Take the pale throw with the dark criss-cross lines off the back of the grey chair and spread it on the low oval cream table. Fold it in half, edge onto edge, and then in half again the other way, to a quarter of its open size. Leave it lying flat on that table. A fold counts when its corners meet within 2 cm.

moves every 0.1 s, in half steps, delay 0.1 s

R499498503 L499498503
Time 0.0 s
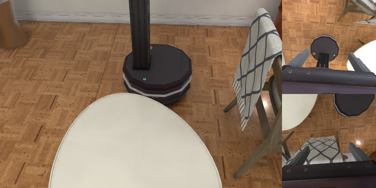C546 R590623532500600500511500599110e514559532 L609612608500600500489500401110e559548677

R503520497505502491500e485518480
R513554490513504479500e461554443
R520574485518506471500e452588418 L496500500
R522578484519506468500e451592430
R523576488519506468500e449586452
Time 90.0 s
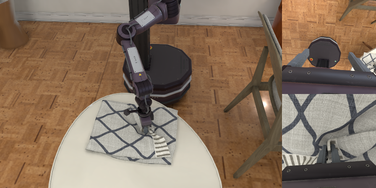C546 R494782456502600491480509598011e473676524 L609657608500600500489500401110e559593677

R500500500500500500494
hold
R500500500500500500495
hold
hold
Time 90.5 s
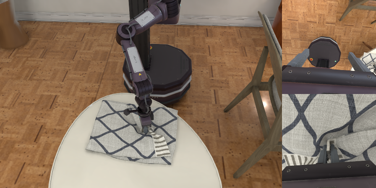C546 R494781456501600492480509598008e474676523 L609657608500600500489500401110e559593677

hold
hold
R500502500499500498505
hold
R500500500500500500511
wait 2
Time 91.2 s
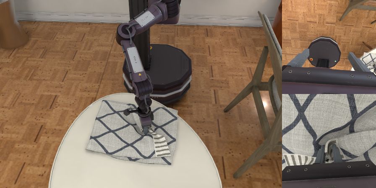C546 R494782455502600491480509598019e474676523 L609657608500600500489500401110e559593677

R496494502
R494488502
R494486501
R494486501
R496490500
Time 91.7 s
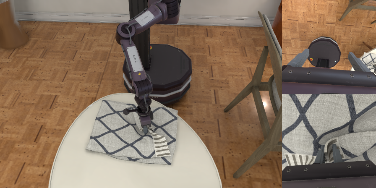C546 R493780455502600492480509598019e473675524 L609657608500600500489500401110e559593677

hold
hold
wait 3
R503498501
hold
hold
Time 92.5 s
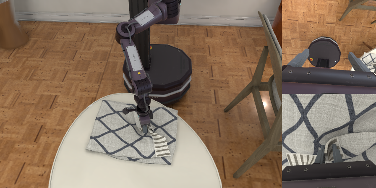C546 R493779455502600492480509598019e473674524 L609657608500600500489500401110e559593677

hold
R498498501500500500491
R498498501500500500491
R499498503500500500491
hold
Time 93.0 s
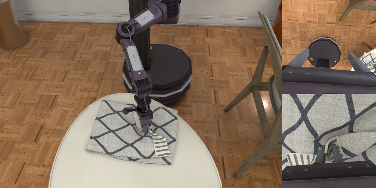C546 R493779455502600492480508598019e473674524 L609657608500600500489500401110e559593677

hold
R500498500499500498494
R500498500499500498495
R500498500500500500495
hold
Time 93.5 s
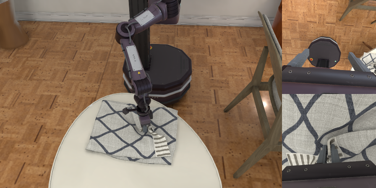C546 R493779455502600492480509598010e473674524 L609657608500600500489500401110e559593677

hold
hold
hold
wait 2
R508486514503510501500
R516474528504520500500
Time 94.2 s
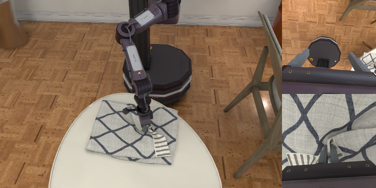C546 R494778456501600492483508598006e472674524 L609657608500600500489500401110e559593677

R520470533506524499500
R520470533509524501500
R520470531509524501500
R519472529506522499500e499482498
R510482519504514500500 Le502498499
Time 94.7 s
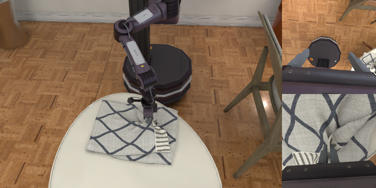C546 R500770465500600499506501600006e470671526 L609657608500600500489500401110e559593677

hold
hold
R500498500
hold
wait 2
R495510487e514490481
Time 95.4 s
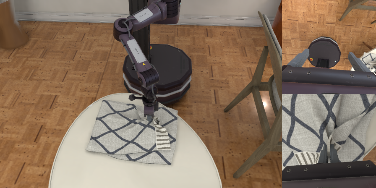C546 R500769465500600500508500600006e470671526 L609657608500600500489500401110e559593677

R488520472e525484468
R487522469
R489520468
R490518467499496498500
R490516467497490499500
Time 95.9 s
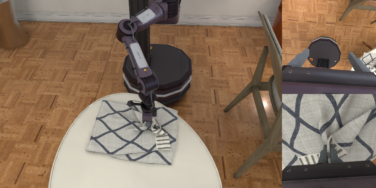C546 R497775458500600500507500600006e477670519 L609657608500600500489500401110e559593677

R492514466496484500500
R494510466496480500500
R496508465496480500500
R497508467496480500500e526516478
R498506479
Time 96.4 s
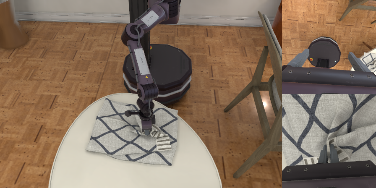C546 R496778448501600497490503599006e484672513 L609657608500600500489500401110e559593677

R498504494498496501500
hold
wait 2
R498500501498500501504
hold
hold
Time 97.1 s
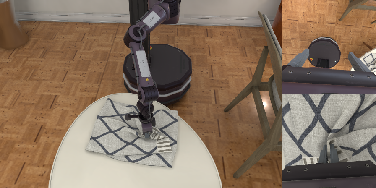C546 R495779446500600497486503599006e485672513 L609657608500600500489500401110e559593677

hold
hold
hold
R501498502499500498511
hold
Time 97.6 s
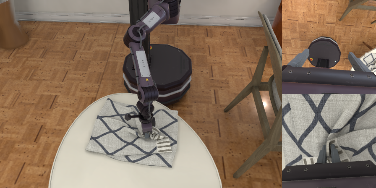C546 R495779446501600496486504599022e484673513 L609657608500600500489500401110e559593677

R499500503500500500497
R499500503500500500490
R501498502500500500490
R499498503500500500490
hold
R500498500500500500509
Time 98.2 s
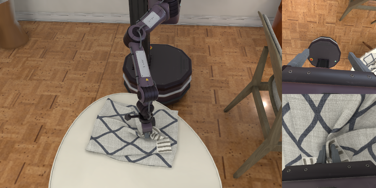C546 R495779446501600497486504599012e484673513 L609657608500600500489500401110e559593677

R500498500
hold
hold
hold
hold
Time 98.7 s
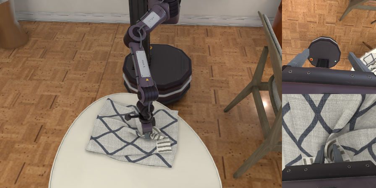C546 R495779446501600497486503599021e485673513 L609657608500600500489500401110e559593677

hold
R499498503500500500511
hold
hold
hold
R500488500
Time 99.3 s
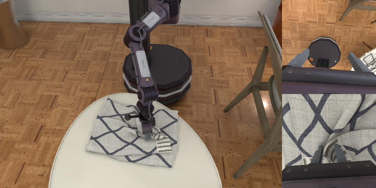C546 R495779446501600497486503599032e485673513 L609657608500600500489500401110e559593677

R500458500
R501436502
R503438501500496500500
R507454497500490500503
R516474491500478500500
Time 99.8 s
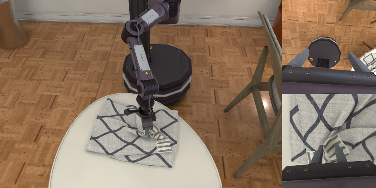C546 R496767446501600496484504599032e482665514 L609657608500600500489500401110e559593677

R521490487500468500504
R522498486499464503500
R521502487499464503500
R522502486500466500500
R522502486500466500503
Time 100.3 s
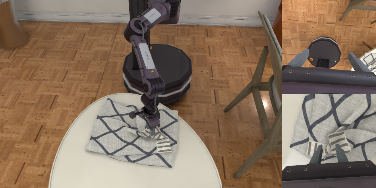C546 R502765442500600497454503589036e488663510 L609657608500600500489500401110e559593677

R524502485498464501500e526502485
R522502486499464503500e525504483
R523502488499466503500
R522502486498466501504
R522502486500464500500
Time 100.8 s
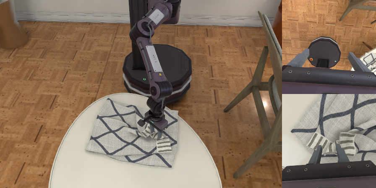C546 R509767438500600496427502569043e495663506 L609657608500600500489500401110e559593677

R522502486501464502500
R525502487498466501500
R523502488498466501503
R522502486498464501500
R522502486499464503500
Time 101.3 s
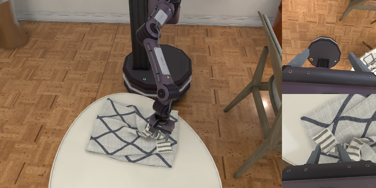C546 R515768434500600496408502540046e503663502 L609657608500600500489500401110e559593677

R522500486499466503500
R523500488500466500503
R522502486500466500500
R519502488499470503500
R511500495498482501500
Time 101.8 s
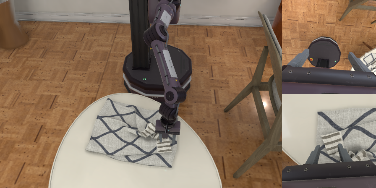C546 R522769429500600496400500507049e512664500 L609657608500600500489500401110e559593677

hold
hold
hold
R503506501497498512500
R504516500490496524500
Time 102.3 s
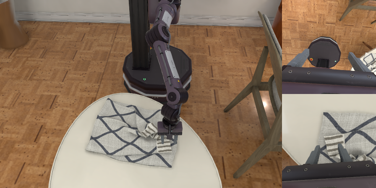C546 R522769429499600495400499502049e513664499 L609657608500600500489500401110e559593677

R505520502488494527500
R503516501488494527500
R504516500489494526500
R505516502490494524500
R503508501494496516500
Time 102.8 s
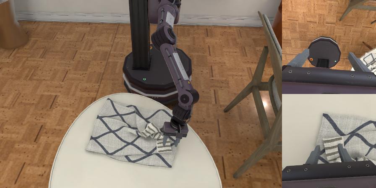C546 R524775429475595484404474497049e520667498 L609657608500600500489500401110e559593677

hold
hold
hold
hold
R498498501504486498500
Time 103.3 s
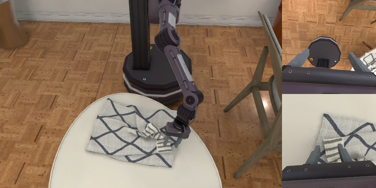C546 R524776429470594482405469497049e521668498 L609657608500600500489500401110e559593677

R497498499507470497500
R496498500507464497500
R497498499508464499500
R496498500510464498500
R497498499509466496500
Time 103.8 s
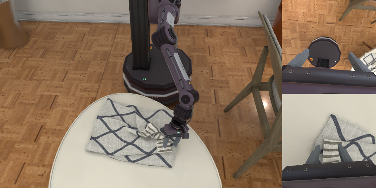C546 R524776428478596482411473464049e517666499 L609657608500600500489500401110e559593677

R495498498507466497500
R496498500507464497500
R496498500510464498500
R497498499510466498503
R497498499507466497500e498506501
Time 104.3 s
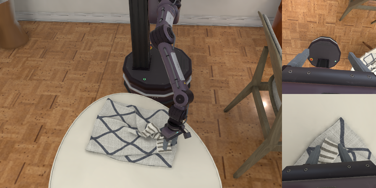C546 R523776427486598484428479434049e516665499 L609657608500600500489500401110e559593677

R496498502507466497500
R496496502507464497500
R494496501510464498500
R496498500510466498500
R496498502507466497500
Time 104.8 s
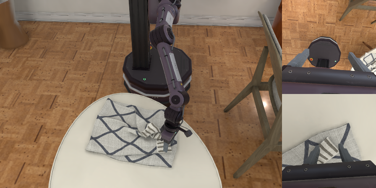C546 R522776427493599489454487412052e516665499 L609657608500600500489500401110e559593677

R496498502507466497500
R496498500510466498500
R496498502510464498500
R496496502507464497500
R496500502507466497500
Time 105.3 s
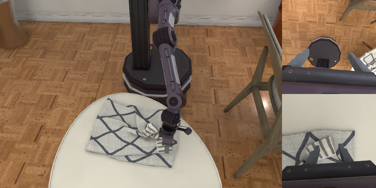C546 R521776427498600496486496401052e518667498 L609657608500600500489500401110e559593677

R496504502508468499500
R498512501506480498500
R498518501502492499500
R499524503
R499526503
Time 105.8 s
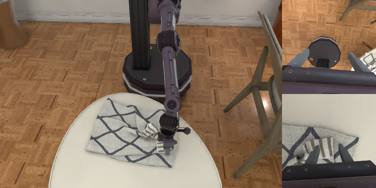C546 R520781426499600500503500400052e523672498 L609657608500600500489500401110e559593677

R500518504
hold
hold
hold
R499498503499500498493
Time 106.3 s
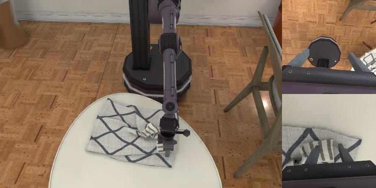C546 R520784427499600501503501400052e524673498 L609657608500600500489500401110e559593677

hold
hold
hold
R501498502498500501493
R500498504
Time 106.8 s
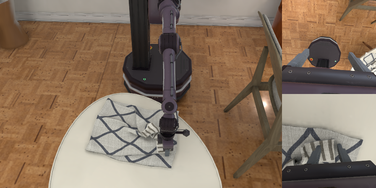C546 R520784427500600501503501400038e524673498 L609657608500600500489500401110e559593677

R501498506498500501492
R499498509
R500498511500500500491
R501500513
R502500510500500500492
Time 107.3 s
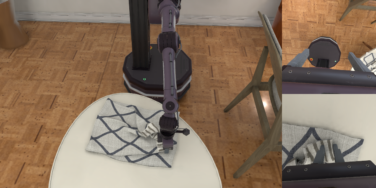C546 R520784428499600500503500400023e522671498 L609657608500600500489500401110e559593677

R501498513
R501498513500500500491
R501498513500500500492
R500498511500500500495
R503496512
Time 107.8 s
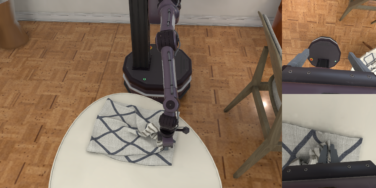C546 R519783430499600500503500400007e521669498 L609657608500600500489500401110e559593677

R501496513
R500496511
R500496511
hold
hold
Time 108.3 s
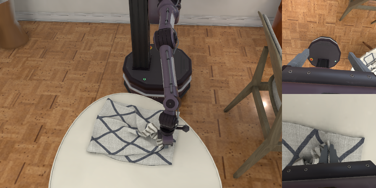C546 R520783433499600501503501400004e519667498 L609657608500600500489500401110e559593677

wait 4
R499482494499500498500
R497468484
R496466476496502500500
R497476468494502501500
R497488462489502500500
